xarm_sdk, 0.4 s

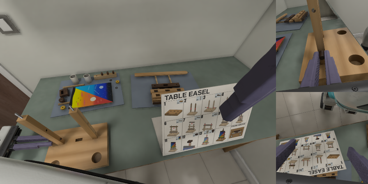R 252 -171 1222, 0 0 -100, 0 100 0, 128. L 229 413 857, 34 -88 -34, -93 -36 -1, 13. Base. Head 10 50. Camera 146 13 1364, 63 11 -77, 17 -99 0
right.set_servo_cartesian([252.0, -171.0, 1222.3, 179.9, 0.0, -180.0])
right.set_gripper_position(850)
left.set_servo_cartesian([229.4, 412.8, 856.7, -178.9, -70.0, -70.2])
left.set_gripper_position(85)
base.move(0.0, 0.0, 0.0)
head.move(9.9, 49.9)

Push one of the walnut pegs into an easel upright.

right.set_servo_cartesian([252.1, -171.2, 1222.3, 179.9, 0.0, -180.0])
left.set_servo_cartesian([229.6, 411.7, 856.6, -178.8, -70.1, -70.3])
left.set_gripper_position(158)
base.move(0.0, -0.1, 0.0)
